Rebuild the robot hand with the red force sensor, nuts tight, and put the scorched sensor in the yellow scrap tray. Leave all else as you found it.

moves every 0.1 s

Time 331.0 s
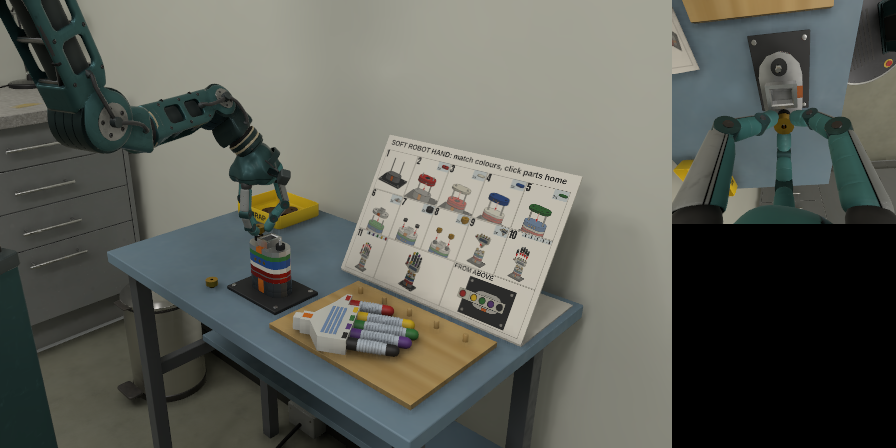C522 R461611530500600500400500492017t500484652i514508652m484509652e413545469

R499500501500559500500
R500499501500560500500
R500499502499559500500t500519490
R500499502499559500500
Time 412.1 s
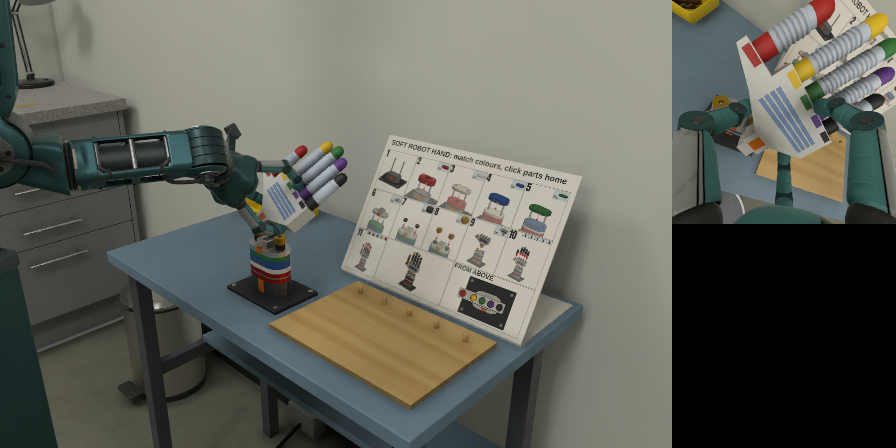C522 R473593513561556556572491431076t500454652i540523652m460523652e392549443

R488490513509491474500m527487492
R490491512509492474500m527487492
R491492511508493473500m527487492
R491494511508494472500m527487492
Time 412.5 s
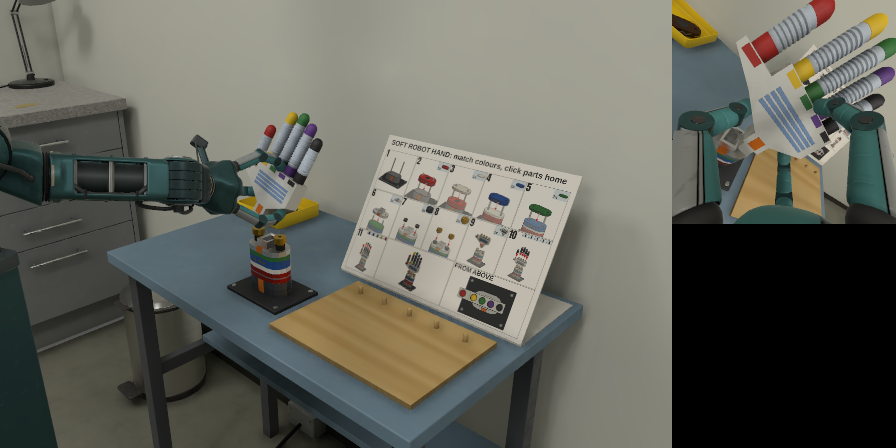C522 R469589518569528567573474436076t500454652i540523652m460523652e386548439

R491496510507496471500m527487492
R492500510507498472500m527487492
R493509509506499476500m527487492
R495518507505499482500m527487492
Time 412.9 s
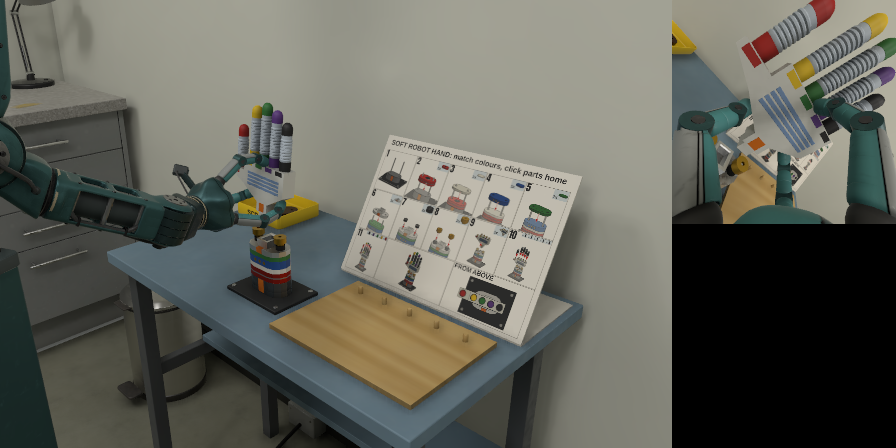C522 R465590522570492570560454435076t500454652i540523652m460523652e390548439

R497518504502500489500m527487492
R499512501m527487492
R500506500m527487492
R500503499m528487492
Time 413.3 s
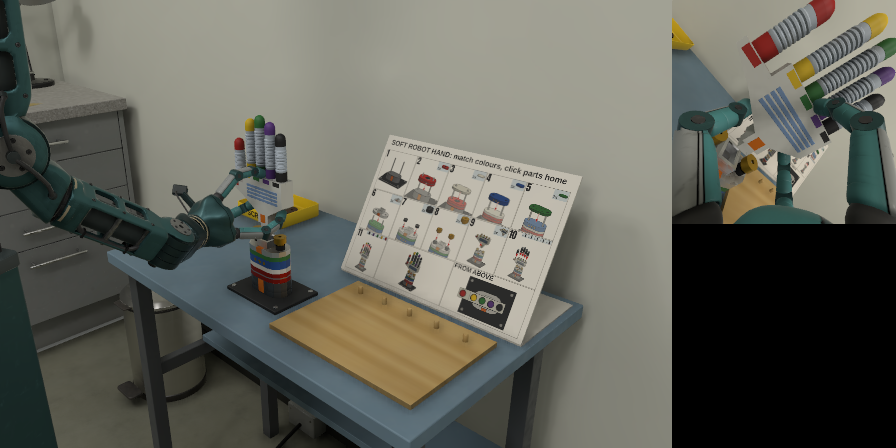C522 R465595523570486570557451434076t500454652i540523652m460523652e395549443

R499500500m528487492
Rm528488492
Rm528488492
Rm528488492
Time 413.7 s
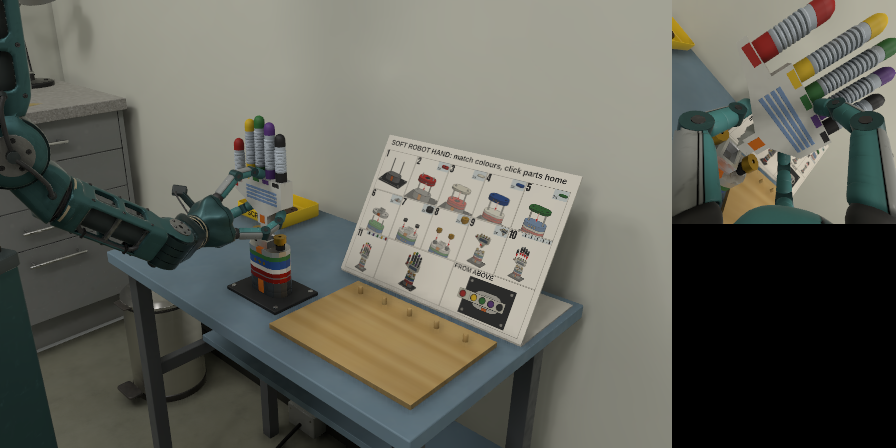C522 R465595523570486570557451434076t500454652i540523652m460523652e395549443

Rm528488492
Rm528488492
Rm528488492
Rm528488492
R500501500m528488492
R500504499501500500500m528488492
R500506499m528488492
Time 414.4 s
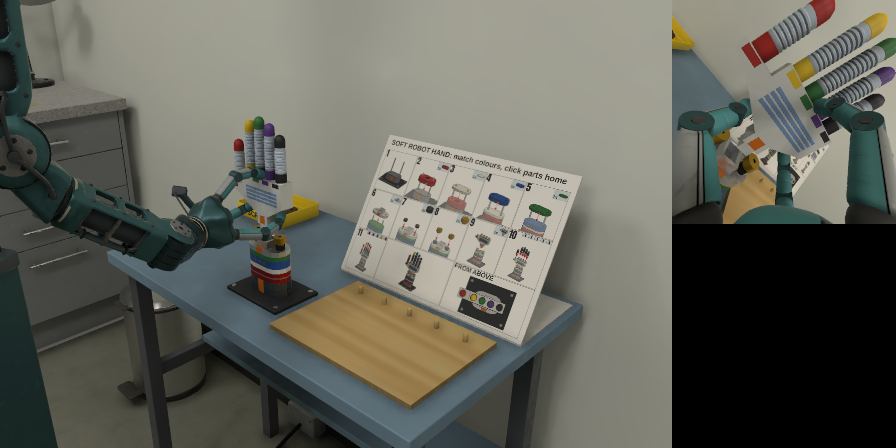C522 R465596523570486570557451434076t500454652i540523652m460523652e396549443

R500507499m528488492
R500507499m528488492
R500507499m528488492
R500506500m528489492
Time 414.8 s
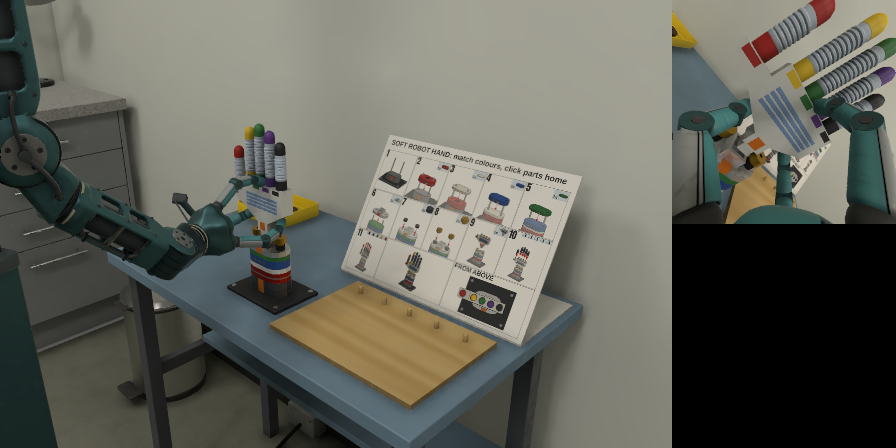C522 R465599522570486570557451434076t500454652i540523652m460523652e398549445

R500506501m528489492
R500505500m528489492
R500503500m528489492
Rm528489492
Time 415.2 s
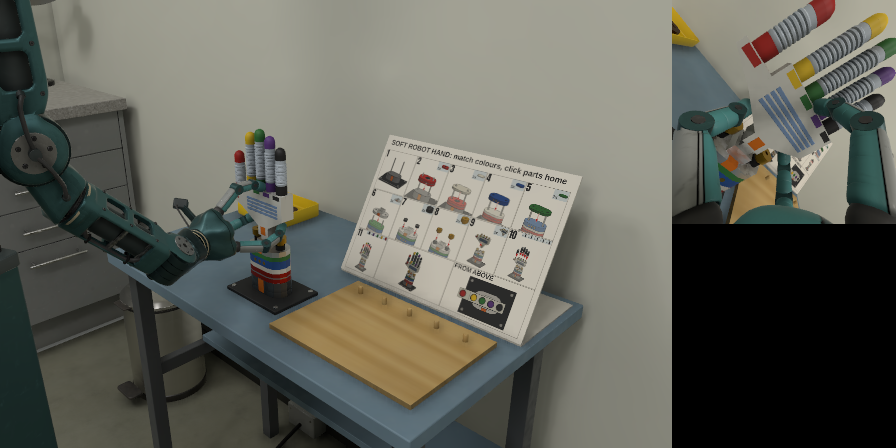C522 R465601522570486570557451434076t500454652i540523652m460523652e401549446

Rm528489492
Rm528489492
R500501500t500528492i464479485m536484487
R500503500t500530491i462478484m538483486
R500504500i462477483m538483485
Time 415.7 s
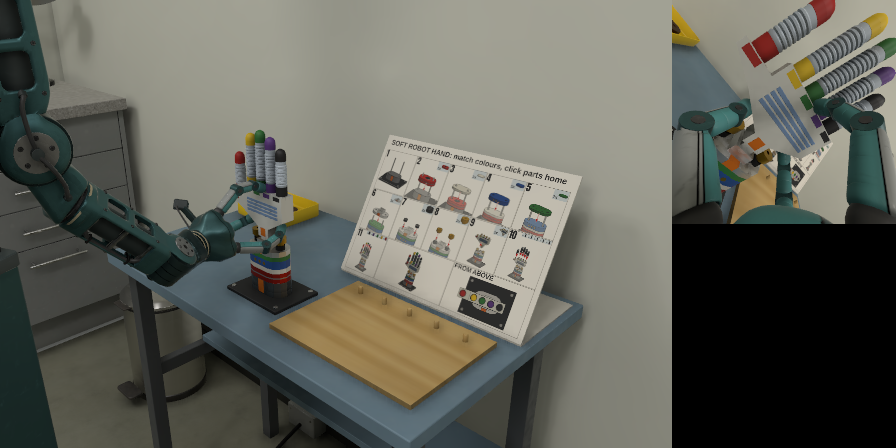C522 R465602522570486570557451434075t500454652i540523652m460523652e401549447

R500505500i462478484m538483485
R500505500m538483485
R500505500m538483486
R499506499500500500500m538484486
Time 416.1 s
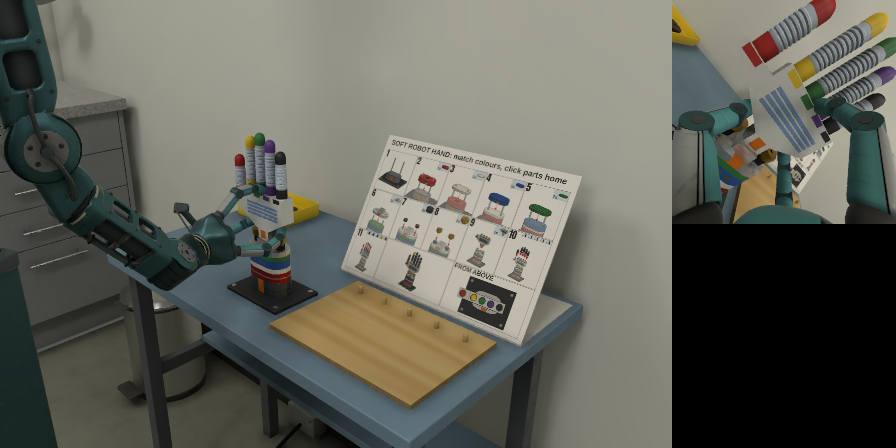C522 R465603522570485570557451434075t500455652i540523652m461523652e404549449

Rm537484486
Rm537485486
Rm536485486
Rm536485486
R500503499m536486486
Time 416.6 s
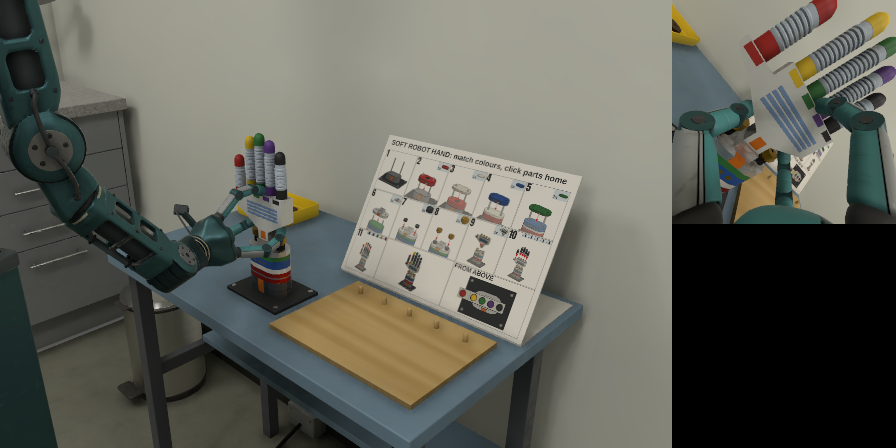C522 R465604522569484570556451434074t500456652i541524653m462522652e405549449

R500501499t500527492i461477483m536486486
R500499499i461477483m536486486
R500498499i461477483m536486487
Rm536486487
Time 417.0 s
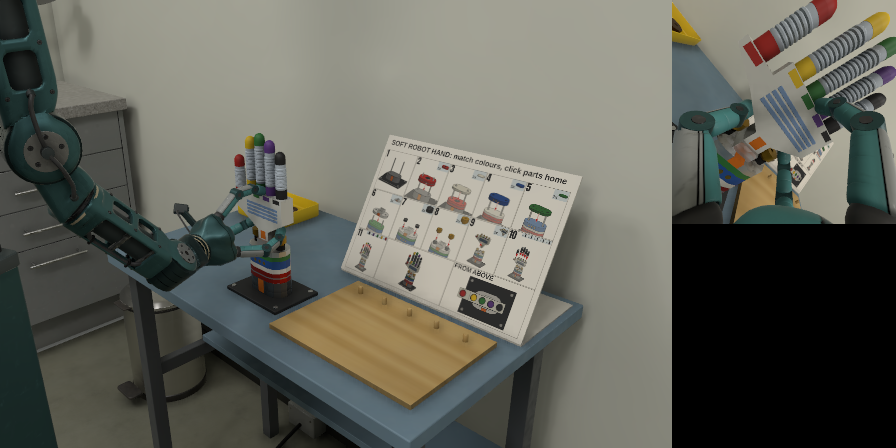C522 R465603522570485570557451434074t500456652i541524653m462522652e403549448

R500498500m536486487
Rm536487487
Rm536487487
Rm536487487
Rt500538485i447469466m548479475
R500499499t500545479i441466455m555475465
R500500499t500527492i461477483m534484487
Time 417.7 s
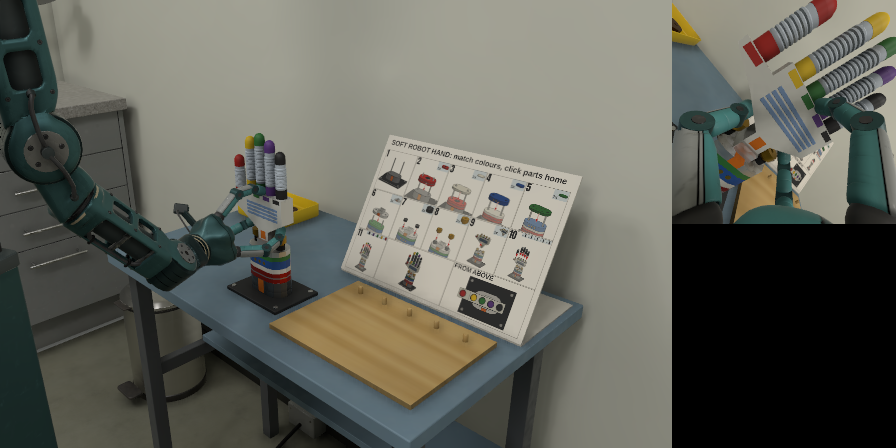C522 R465603522570485570557451434073t500456652i541523652m462522652e403549448

Rt500502500i496498500m503499500
Rt500498500i501500500m499501500
Rt500498500i501501500m498501500
R500500500t500498500i501501500m499501500
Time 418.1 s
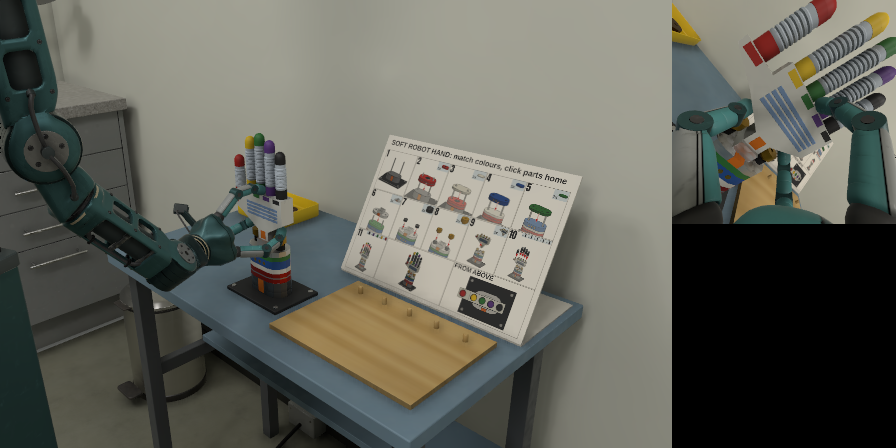C522 R465603522570485570557451434079t500453652i543525653m459524652e404549448

Rt500498500i502501500m498501500
Rt500493500i506503500m494504500
Rt500492500i506504500m493504500
Rt500495500i506504499m495503500
Rt500499500i502501499m499501500
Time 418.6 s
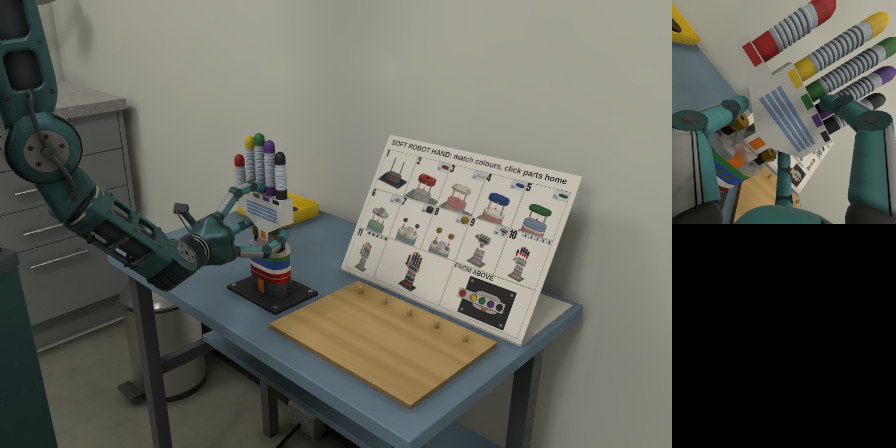C522 R465603522570485570557451434093t500445652i548528652m453527652e404549448

Ri501500500
hold
Ri499500500
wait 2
R493502493i499499500
R486503486
R482503478
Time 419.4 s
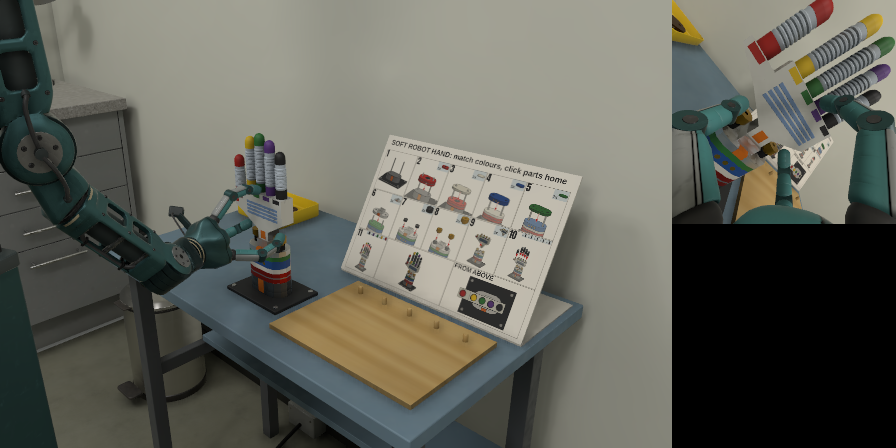C522 R462604519570486570557451434092t500446652i547527652m453527652e401549447

R485499474
R492495468
R501490465
R506487464
